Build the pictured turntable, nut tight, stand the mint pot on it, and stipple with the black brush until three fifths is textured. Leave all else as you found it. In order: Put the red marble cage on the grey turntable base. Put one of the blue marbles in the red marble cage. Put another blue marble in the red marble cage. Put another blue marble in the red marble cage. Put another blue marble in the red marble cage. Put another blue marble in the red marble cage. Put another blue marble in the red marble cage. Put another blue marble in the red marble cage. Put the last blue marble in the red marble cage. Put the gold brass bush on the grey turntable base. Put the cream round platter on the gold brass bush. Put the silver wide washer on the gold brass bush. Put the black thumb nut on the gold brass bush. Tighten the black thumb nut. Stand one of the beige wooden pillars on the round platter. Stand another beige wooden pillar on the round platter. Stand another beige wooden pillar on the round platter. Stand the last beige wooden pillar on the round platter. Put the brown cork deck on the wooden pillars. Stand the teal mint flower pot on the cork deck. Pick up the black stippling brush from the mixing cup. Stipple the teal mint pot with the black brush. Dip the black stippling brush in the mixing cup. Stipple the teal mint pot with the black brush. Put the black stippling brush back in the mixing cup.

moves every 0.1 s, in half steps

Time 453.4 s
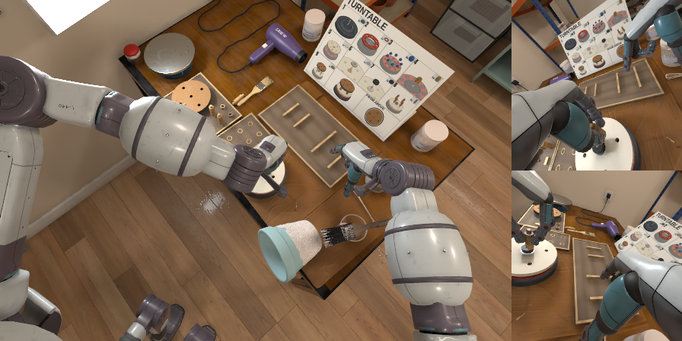C570 R560704328483599496479500598085t521486652i521630653m509554593e571643193 L506698331499600500453500412006t522455653i534430654m509427655e387608332

L512538488
L506526492
L504514496
L502506498
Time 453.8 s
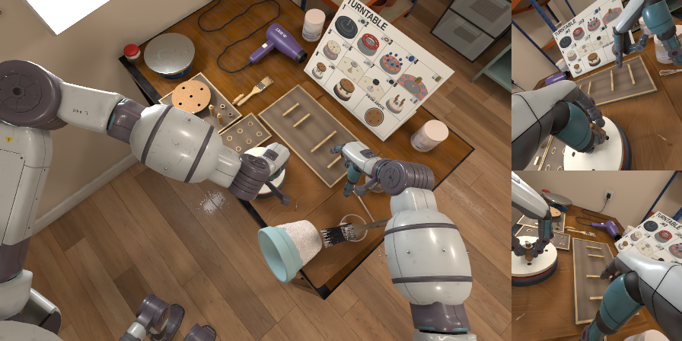C570 R559704328483599496479500598085t521486652i521630653m509554593e571643193 L509705328500600500453500412006t522455653i534430654m509427655e390611332

hold
hold
hold
L498504500
L498508498500500498500
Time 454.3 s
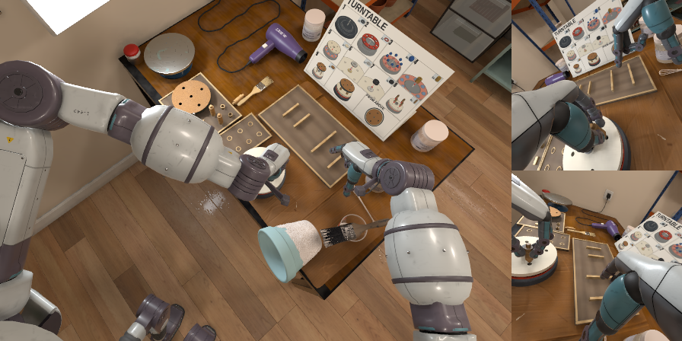C570 R559704328483599496479500598085t521486652i521630653m509554593e571643193 L509706328500600500453500412006t522455653i534430654m509427655e390611332

L496510498
L496508498502500496500
L498508498
L498508498502500496500
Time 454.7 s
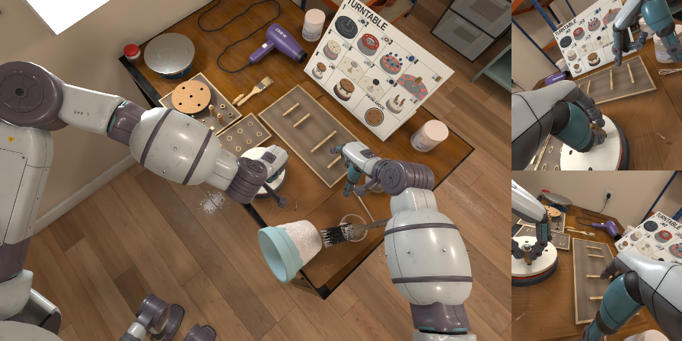C570 R559704328483599496479500598085t521486652i521630653m509554593e571643193 L508707327503600501453502412006t522455653i534430654m509427655e389613333

hold
hold
hold
L500504500t500484494i498507497m500510495
L500506500t501478492i498510496m499513494
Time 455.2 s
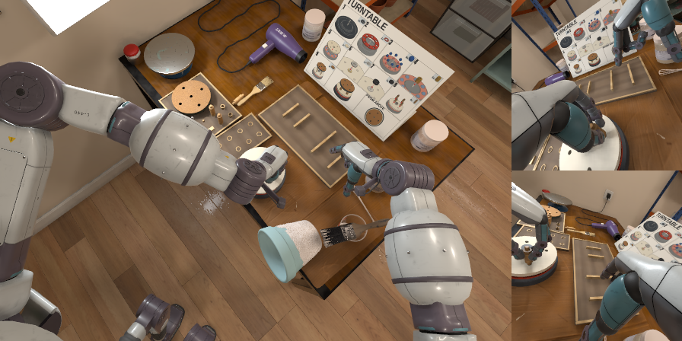C570 R559704328483599496479500598085t521486652i521630653m509554593e571643193 L508708327504600501453503412006t522455653i533430654m509427655e389613333

L500508500
L500508500
L500508500t501478492
L500506500
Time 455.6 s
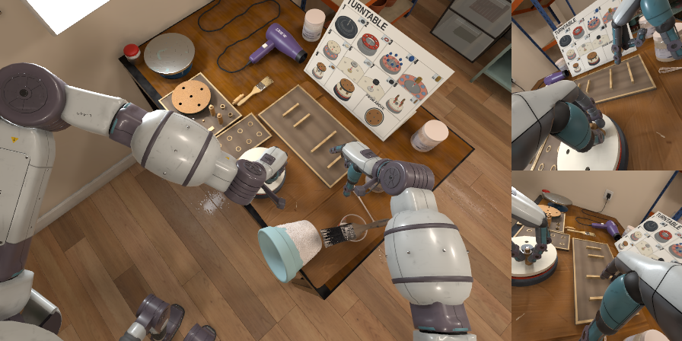C570 R559704328483599496479500598085t521486652i521630653m509554593e571643193 L508710327504600501453503412004t522454653i534431654m508427655e389614334

L500506500
L500506500
L500508500e506498498
L500506500
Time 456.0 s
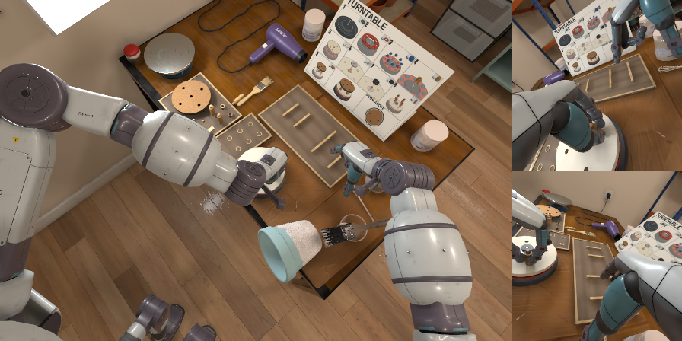C570 R559704328483599496479500598085t521486652i521630653m509554593e571643193 L508711327504600501453503412004t522454653i534431653m508427655e390615334

hold
L500506500
hold
hold
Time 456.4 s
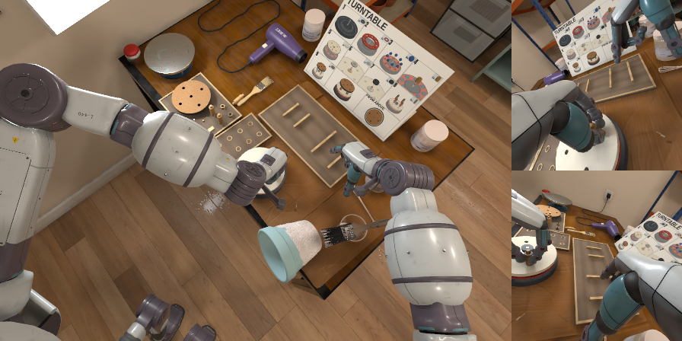C570 R559704328483599496479500598085t521486652i521630653m509554593e571643193 L508711327504600502453503412004t522454653i534431653m508427654e390614333

hold
hold
hold
L500508500t500478492m500514494
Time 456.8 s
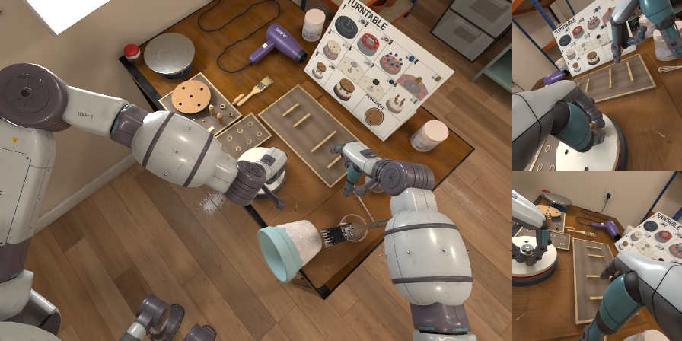C570 R559704328483599496479500598085t521486652i521630653m509554593e571643193 L508711327504600502453503412004t522454653i534431653m508427654e390614333

L500510500t500477491i498509497m500515493
L500512500
L500514500
hold
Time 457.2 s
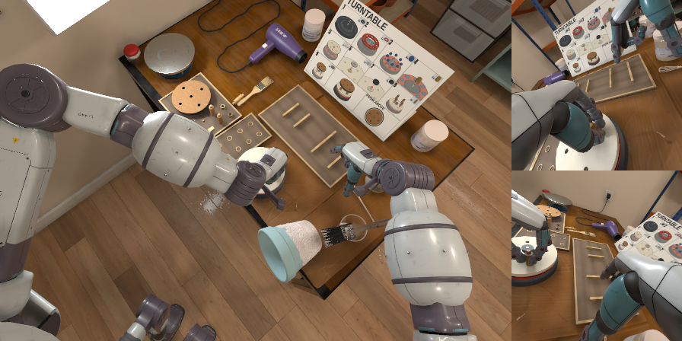C570 R559704328483599496479500598085t521486652i521630653m509554593e571643193 L508711327504600502453504412004t522454653i534432654m509427654e390615333

Lm499514494
hold
hold
Lm500515493
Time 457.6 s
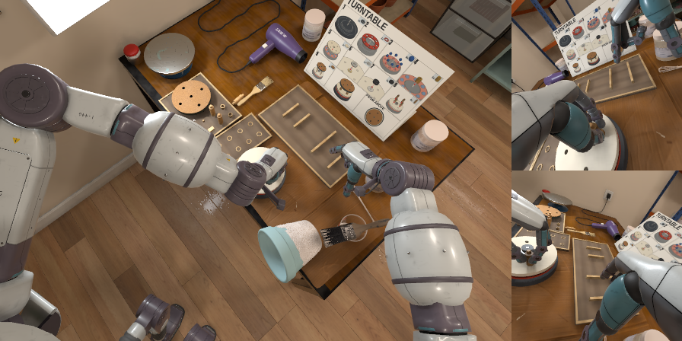C570 R559704328483599496479500598085t521486652i521630653m509554593e571643193 L508711327504600502453504412003t522453653i534432654m508427654e390615333

hold
hold
hold
hold
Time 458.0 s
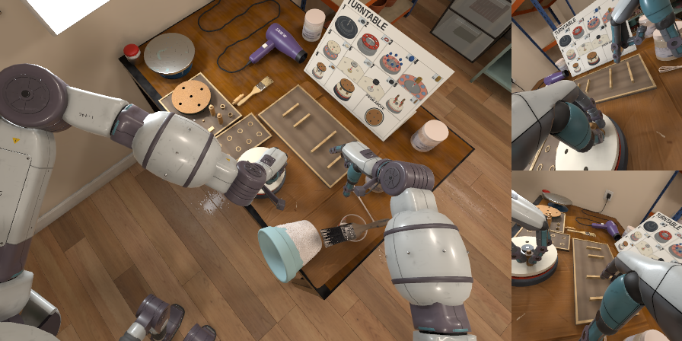C570 R559704328483599496479500598085t521486652i521630653m509554593e571643193 L508711327504600502453504412003t522453653i534432654m508427654e390615333

L500510500t500480492i497507497m500513494
L500508500t499486495i498504498m500510495
L500504500t498490497i498503499m500509497
L498502500t498492497i499502499m500507497
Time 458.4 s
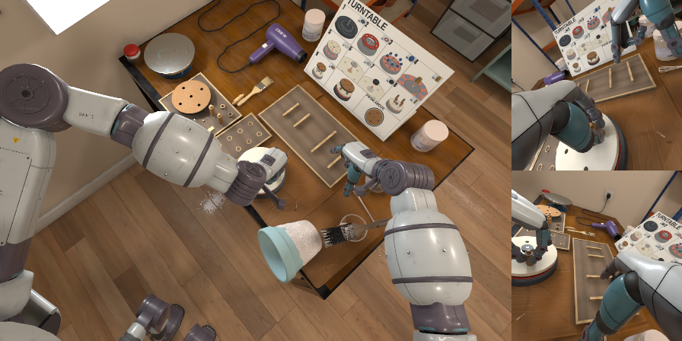C570 R559704328483599496479500598085t521486652i521630653m509554593e571643193 L508711327504600502453503412004t522453653i534431654m508426655e390615333

Lt498494498i499501500m501507498
Lt499495499i499500500m501506498
L500500500t499496499m501505498
L500498500
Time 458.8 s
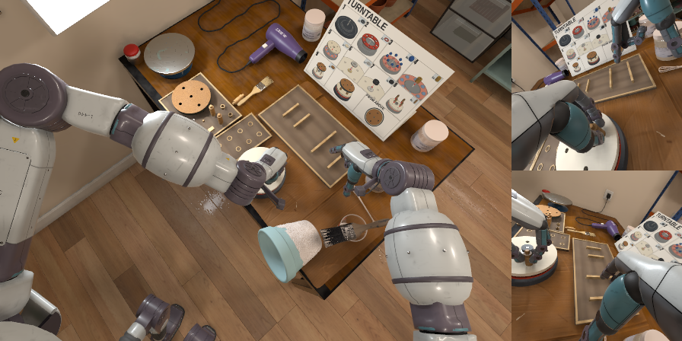C570 R559704328483599496479500598085t521486652i521630653m509554593e571643193 L508711327504600501453503412007t521456654i533429654m509426655e390615334

L500496500
L502492500t500495499i500501500
Lm499504499
hold
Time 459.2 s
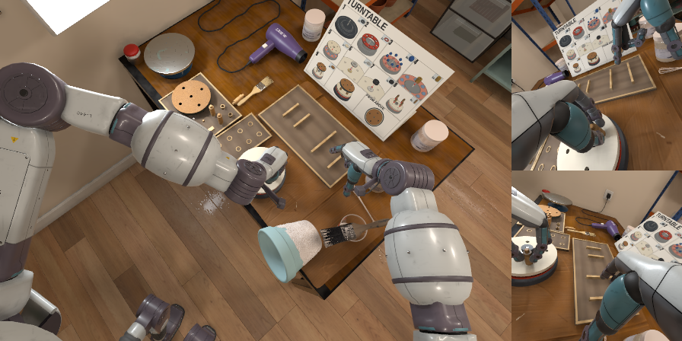C570 R559704328483599496479500598085t521486652i521630653m509554593e571643193 L508710327504600501453503412008t521456654i533429655m509426655e389614333

hold
L500498500t500494498i500502499m500505498
L500494500t501490497i499504498m500507497
L500492500t501485495i499506498m500509496
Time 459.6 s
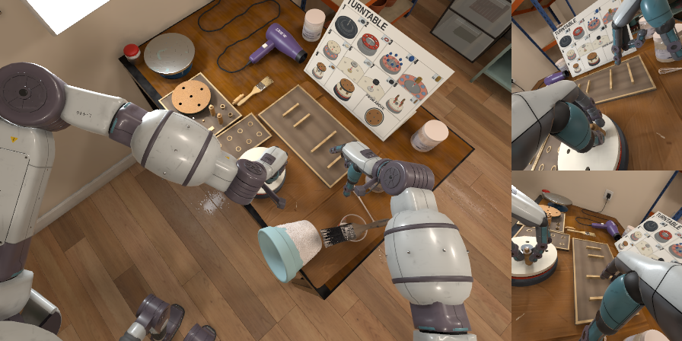C570 R559704328483598496479500598085t521486652i521630653m509554593e571643193 L508709327504600501453503412007t521456654i534429654m509426655e389614333

L500492500
L500494500
L500494502
hold
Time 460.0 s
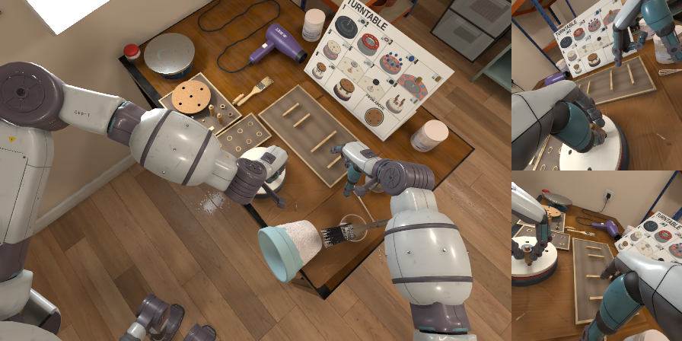C570 R559704328483598496479500598085t521486652i521630653m509554593e571643193 L508708328504600501453503412006t521455653i534430654m509427655e389613333

hold
hold
L502502498500500502500
L502504496500500504500
L502504496500500504500
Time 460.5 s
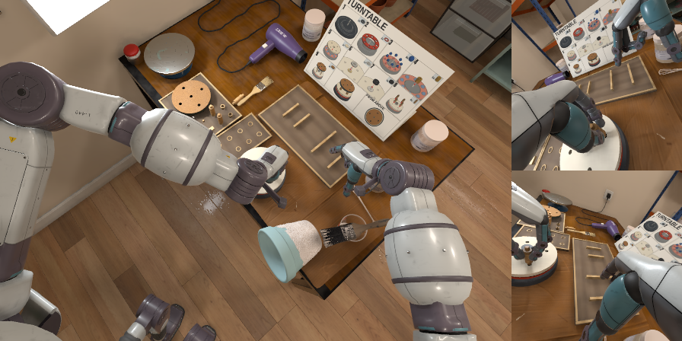C570 R559704328483599496479500598085t521486652i521630653m509554593e571643193 L508708327502600501453502412006t521455653i534430654m509427655e390613333

hold
hold
hold
L500502500
L500506500e504496498
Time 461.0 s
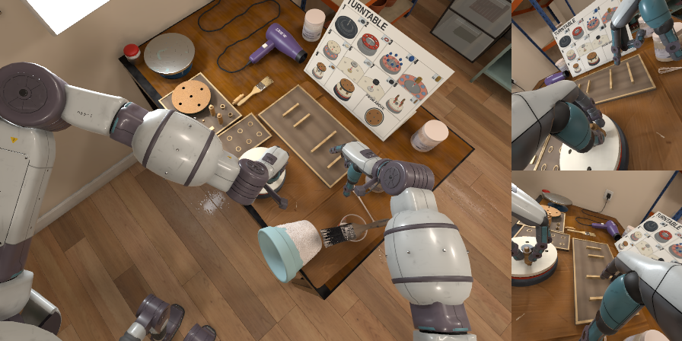C570 R559704328483599496479500598085t521486652i521630653m509554593e571643193 L508709327502600501453502412006t521455653i534430654m509427655e390613333

L500508500
L500506500
hold
L500502500
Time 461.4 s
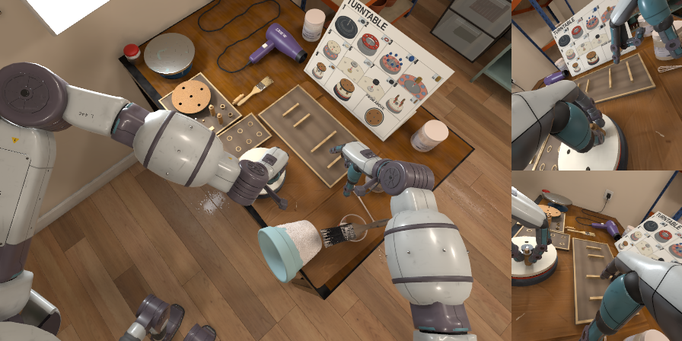C570 R559704328483598496479500598085t521486652i521630653m509554593e571643193 L508710327502600501453502412006t521455653i534430654m509427655e391613333

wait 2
L500502500
L500506500
L500508500
L500506500
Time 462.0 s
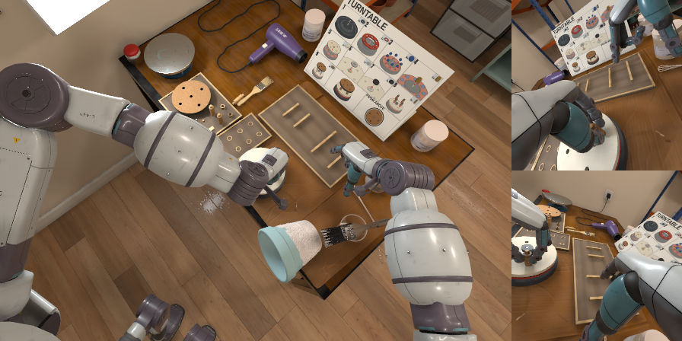C570 R559704328483599496479500598085t521486652i521630653m509554593e571643193 L508711327502600501453502412006t521455653i534430654m509427655e391614333

L500504500
hold
hold
hold
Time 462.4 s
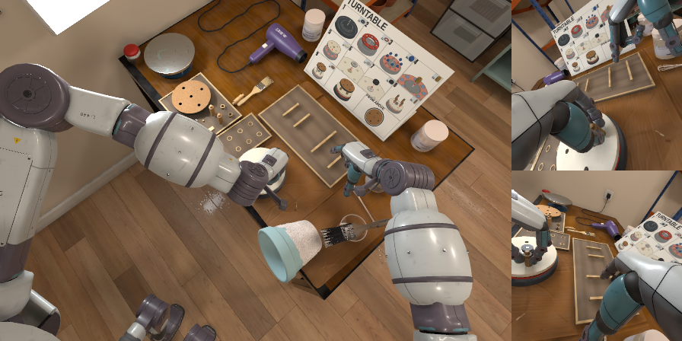C570 R559704328483599496479500598085t521486652i521630653m509554593e571643193 L508711327502600501453502412006t521455653i534430654m509427655e391614333

hold
L500504500
L500506502t503478492i498510496m499513493
L500508502t504470488i497514494m498517491
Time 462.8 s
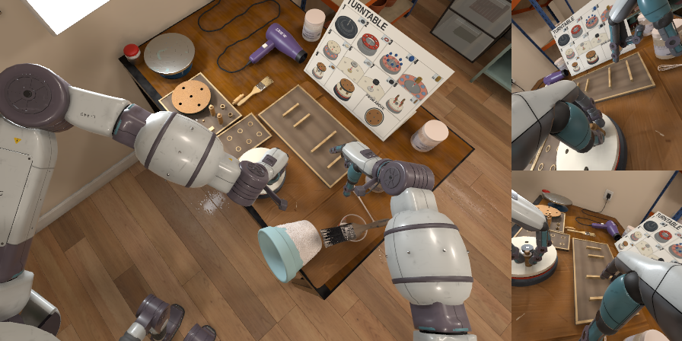C570 R559704328483599496479500598085t521486652i521630653m509554593e571643193 L508711327502600501453502412006t522455653i534430654m509427655e391614333

L498510500
L498512500
L498514500m500517492
L500516500
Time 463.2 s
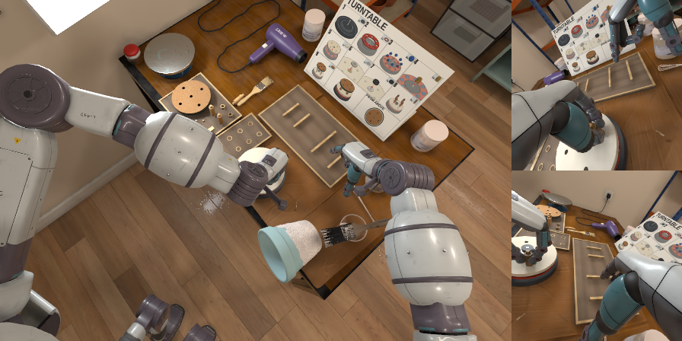C570 R559704328483599496479500598085t521486652i521630653m509554593e571643193 L508711327502600502453502412004t522453653i533431654m508427654e391615333

hold
L500518500
hold
hold
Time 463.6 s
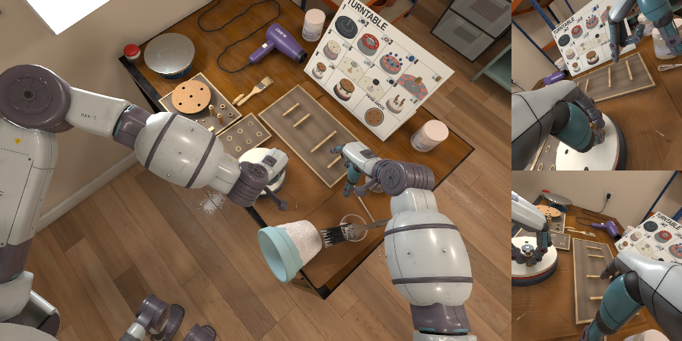C570 R559704328483599496479500598085t521486652i521630653m509554593e571643193 L508711327502600502453503412004t522454653i533431653m509427654e391615333

L498514500t502474489i498511496m499515493
L498510500t501480493i498507497m499512495
L500506500t500487496i499504499m500509497
L500502500t500492498i499502499m500506498
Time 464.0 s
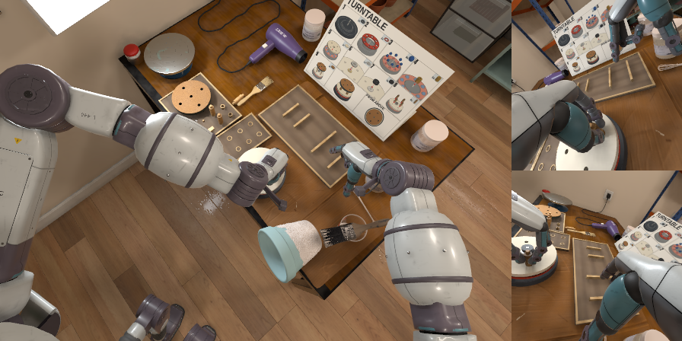C570 R559704328483599496479500598085t521486652i521630653m509554593e571643193 L508711327502600502453503412004t522454653i534431654m508427654e391615333

Lt500497499i500501500m500502499
Lt500499500i500501500m500500499
L500502500t500500499i500500499
Li500499500m500499500
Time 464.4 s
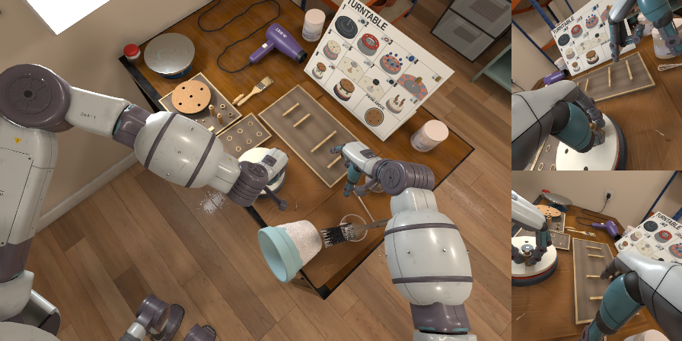C570 R559704328483599496479500598085t521486652i521630653m509554593e571643193 L508711327502600502453502412007t522456654i534430654m508425654e391615333

Lt500500499
Lt500502500i500497500m500497500
Lt500503500i500496500m500496500
Lt501503500m500496500
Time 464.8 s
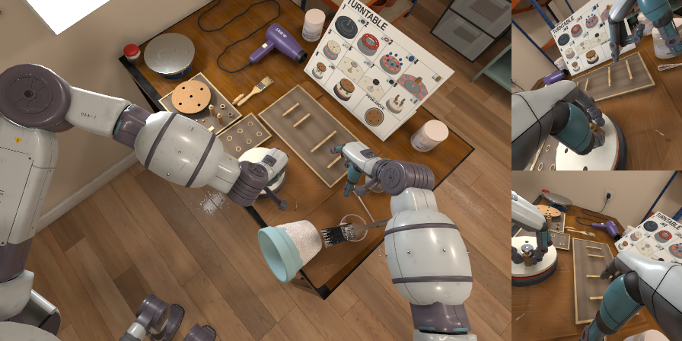C570 R559704328483599496479500598085t521486652i521630653m509554593e571643193 L508711327502600501453502412012t522458653i534427654m508423654e391615333

Lt500503500m500499500
Lt499499500m501501500
Lt499496500i499503500m501504500
Lm501504500
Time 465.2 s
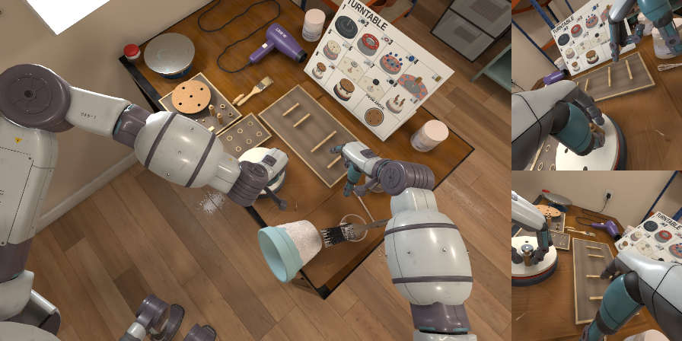C570 R559704328483599496479500598085t521486652i521630653m509554593e571643193 L508711327502600501453502412014t521458653i534426654m509422654e391615333

Lt500496500m500505500
Lt500501500i500503500m499500500
Li500503501m500499500
Lt500499500i500499501m500501500
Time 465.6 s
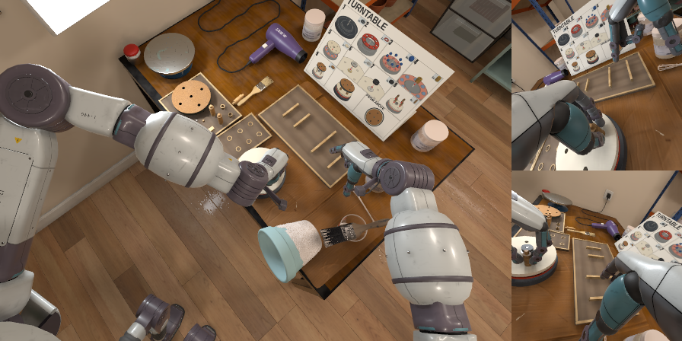C570 R559704328483599496479500598085t521486652i521630653m509554593e571643193 L508711327502600501453502412011t521458653i534429655m509424655e391615333

Lt500497500i500499500m500503500
Lm500503499
L500498500t500496499m500503499
L500496500i500501500
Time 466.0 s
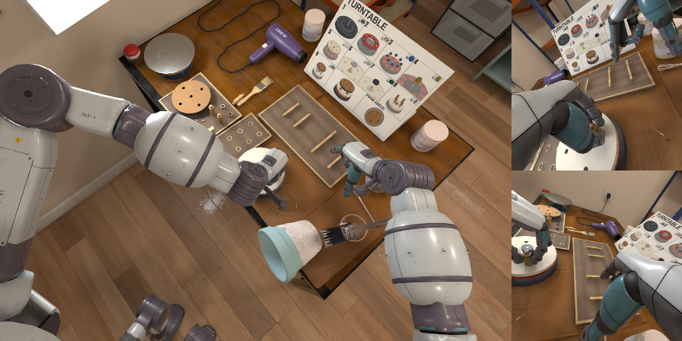C570 R559704328483598496479500598085t521486652i521630653m509554593e571643193 L508711327502600501453502412009t522456653i534428655m509425655e391615333

L500494500
L500494500
Le502490496
hold
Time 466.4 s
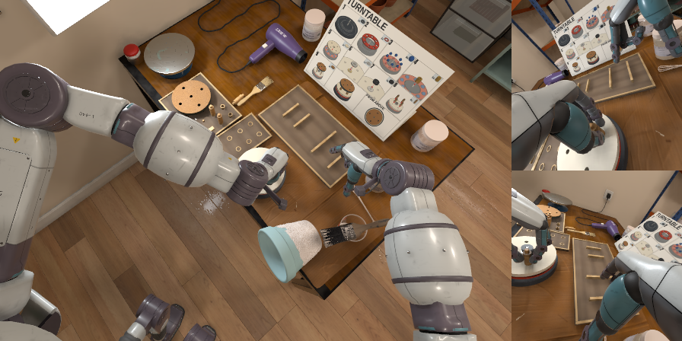C570 R559704328483598496479500598085t521486652i521630653m509554593e571643193 L508710327502600501453502412009t522456653i534428655m509425655e391614333

hold
hold
hold
L500504502t500496499i500501499m500504499
L500506502t500495499
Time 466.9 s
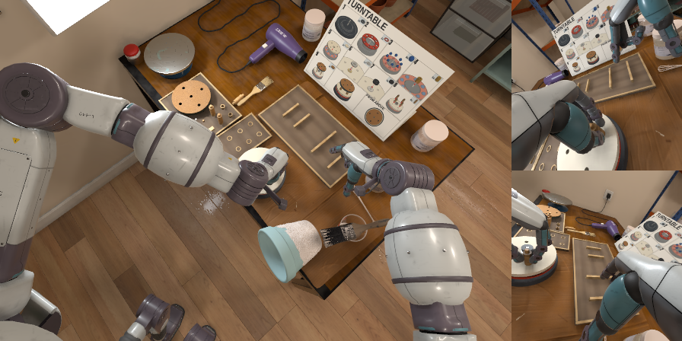C570 R559704328483599496479500598085t521486652i521630653m509554593e571643193 L508711327502600501453502412008t522456653i534429654m509425655e391613333

L500508502
L500508500
Li499501500
hold
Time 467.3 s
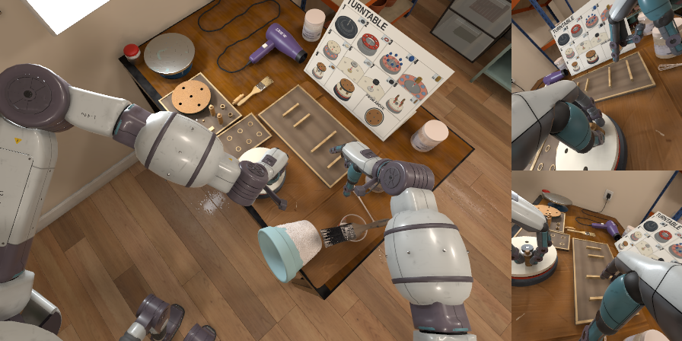C570 R559704328483599496479500598085t521486652i521630653m509554593e571643193 L508712327502600501453502412008t522455653i534428654m509425655e391614333

Lt500495498m500504498
Lt500494498i500502499m500505498
Lt500493498i500503499
Lt500495499i500502500m500503499
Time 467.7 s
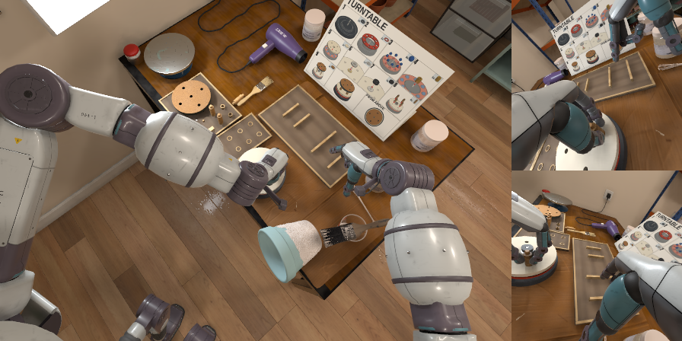C570 R559704328483599496479500598085t521486652i521630653m509554593e571643193 L508712327502600501453502412008t522455653i534429654m510426655e391614333

Lt500499500i499500500m500501500
Lt500501500i500499500m500499500
Li500498500
Lt500501500m500499500
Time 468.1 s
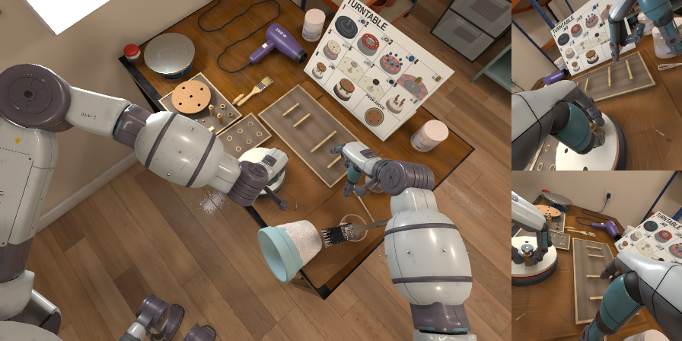C570 R559704328483598496479500598085t521486652i521630653m509554593e571643193 L508712327502600501453502412011t522457653i534427655m510424655e391614333

Lt500501500i500498500m500498500
Lt500504500i500496500m500496500
Lt500508500i500493500m500492500
Lt500510500i500491500m500492500
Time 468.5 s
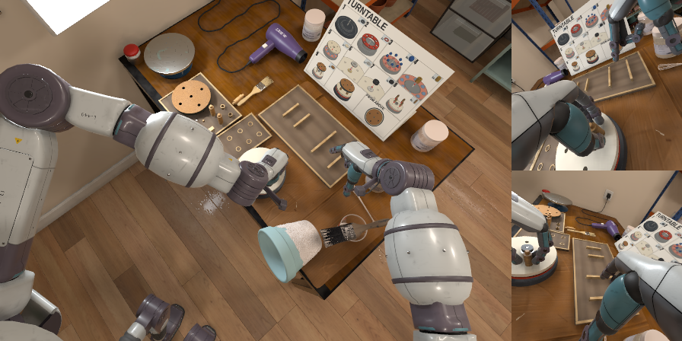C570 R559704328483599496479500598085t521486652i521630653m509554593e571643193 L508712327502600501453502412021t522462653i534422655m510419655e391614333

Lt500507500m500495500
Lm500499499
hold
L500496500
L500486500
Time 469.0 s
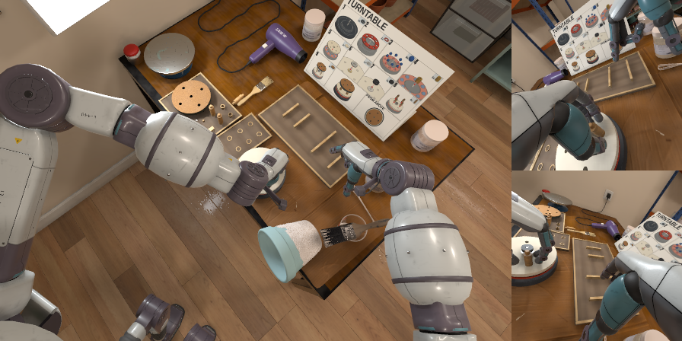C570 R559704328483598496479500598085t521486652i521630653m509554593e571643193 L508712327502600501453502412030t521467653i534417654m510416654e391614333

L500474500
L500460500
L498448502e488468492
L490438512500502500500
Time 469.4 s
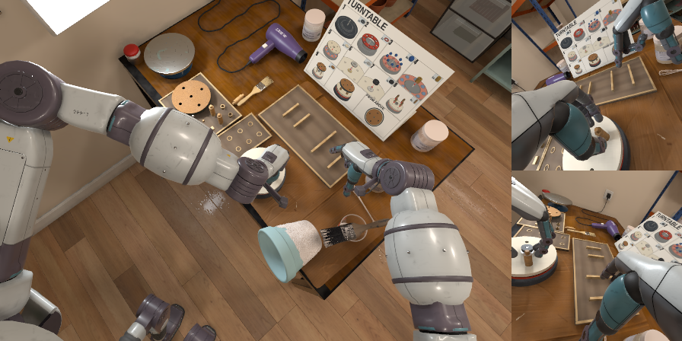C570 R559704328483598496479500598085t521486652i521630653m509554593e571643193 L508704327502600501453502412030t521467653i534417654m510416654e389611332

L479440527500506502500
L461462549500508502500e436486508
L450482565500512500500
L442496575498512500500e416508514
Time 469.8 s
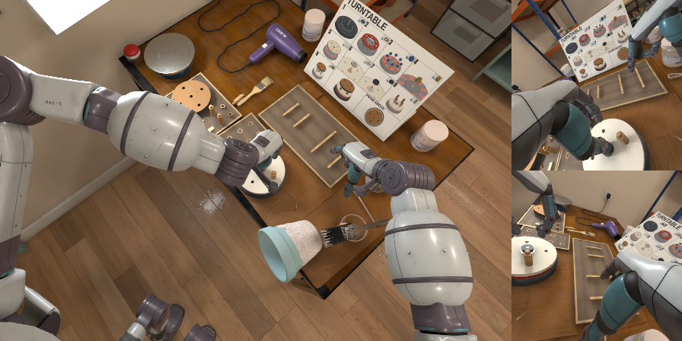C570 R560704328483598496479500598085t521486652i521630653m509554593e571643193 L503696334501600502449502414030t521467653i534417654m510416654e378607333

L442502575498512500500
L444502573500512500500
L442506569500512500500e424516506
L442504573500512500500
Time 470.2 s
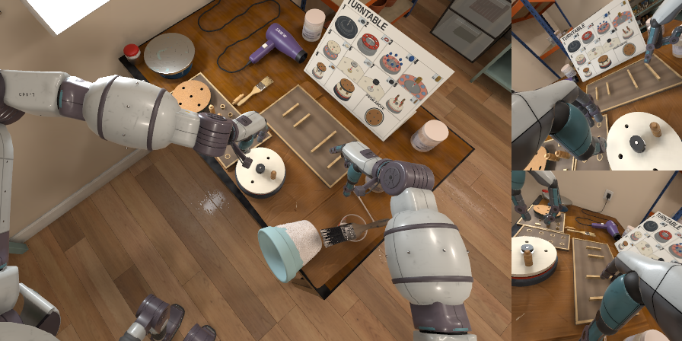C570 R560704328483599496479500598085t521486652i521630653m509554593e571643193 L490696350501600501441501419030t521467653i534417654m510416654e362610335

L444502575500512500500
L442502577500512500500e434514500
L442502575498512500500
L442500573498512500500
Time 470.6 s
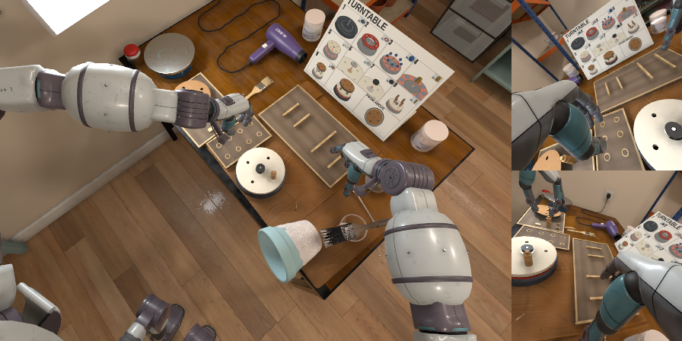C570 R559704328483599496479500598085t521486652i521630653m509554593e571643193 L478697366501600501434501425030t521467653i534417654m510416654e348613335

L442502573500514500500e444520497
L442504575500514500500
L442504575500512500500
L442508573498510502500e460522497
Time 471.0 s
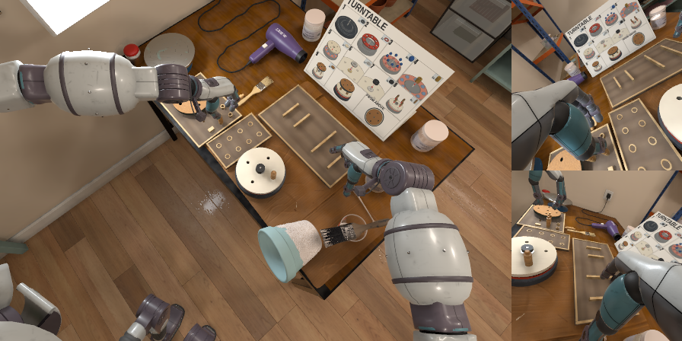C570 R559704328483599496479500598085t521486652i521630653m509554593e571643193 L467697381500600500427500431030t521467653i534417654m510416654e338618335

L446514567500510500500
L455530553500508500500
L465548537e484526502
L475548527
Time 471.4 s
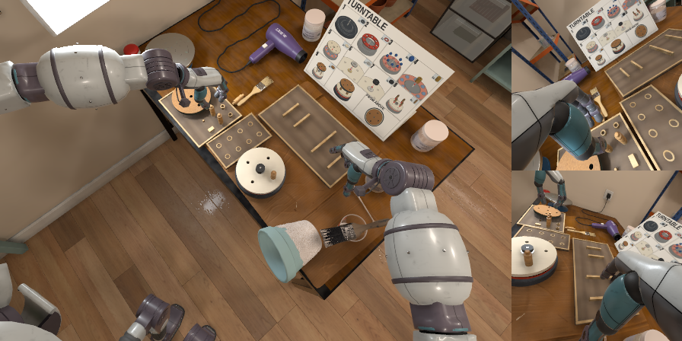C570 R559704328483599496479500598085t521486652i521630653m509554593e571643193 L458702391500600500424500436030t521467653i534417654m510416654e332623335

L480540518
L484528512
L490516506
hold
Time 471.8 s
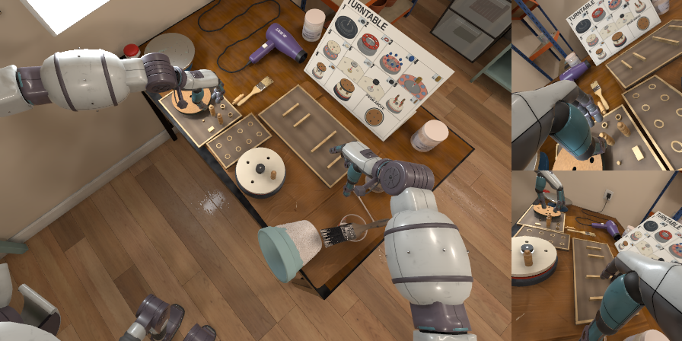C570 R559704328483599496479500598085t521486652i521630653m509554593e571643193 L454709395500600500424500435030t521467653i534417654m510416654e331626335

hold
hold
hold
L500504500
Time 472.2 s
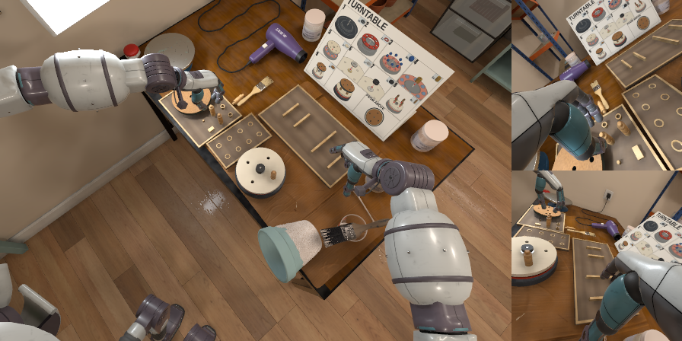C570 R559704328483598496479500598085t521486652i521630653m509554593e571642193 L454709395500600500424500435030t521467653i534417654m510416654e331626335

L500508500
L500514500
L500518500
L500522500
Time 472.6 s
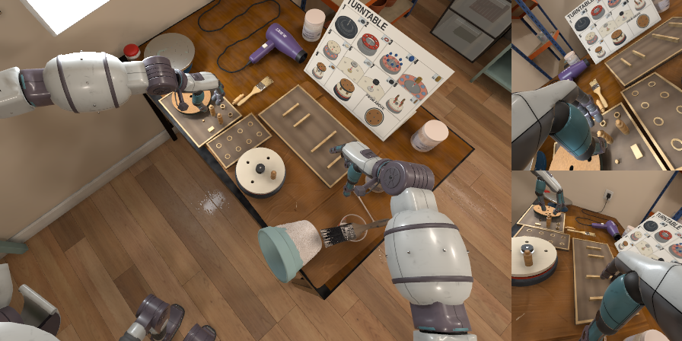C570 R559704328483599496479500598085t521486652i521630653m509554593e571642193 L454712395500600500424500435030t521467653i534417654m510416654e331627336

L498526500e504506502
L498528500
L498526498
L500520500
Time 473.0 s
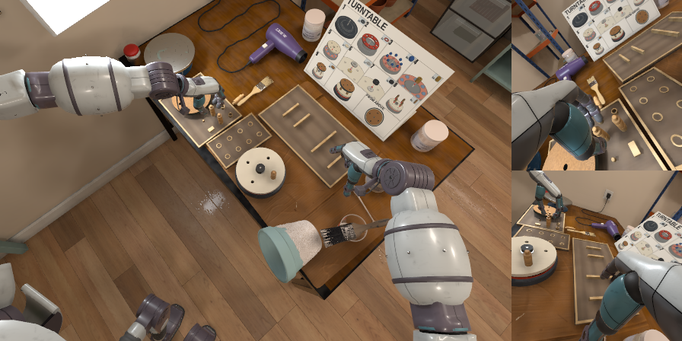C570 R560704328483599496479500598085t521486652i521630653m509554593e571643192 L454717395500600500424500435030t521467653i534417654m510416654e332629336

L500518498
L500514500
L502508500
hold
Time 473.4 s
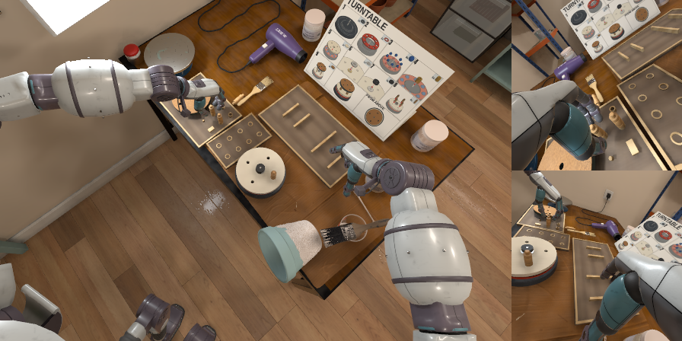C570 R559704328483599496479500598085t521486652i521630653m509554593e571643193 L454720395500600500424500435030t521467653i534417654m510416654e332631336

hold
Lt500497500i500501500m500501500
Lt500494500i500505500m500504500
hold
Lt500495500i500505500m500504500
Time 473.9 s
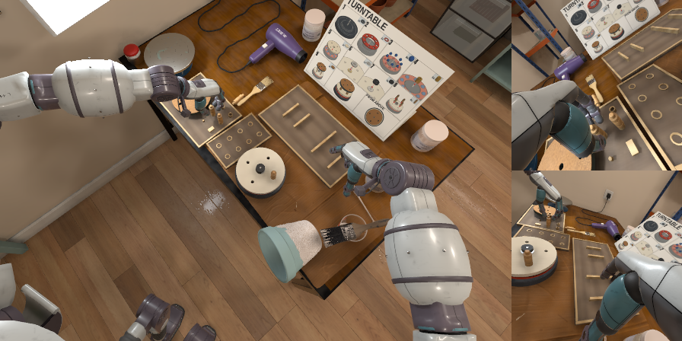C570 R559704328483598496479500598085t521486652i521630653m509554593e571643193 L454720395500600500424500435021t522462653i534421655m510420654e332631336

Lt500496500i500505500m500504500
Lt500496500i500505500m500504500
Lt500496500i500505500m500504500
Lt500495500i500505500m500504500
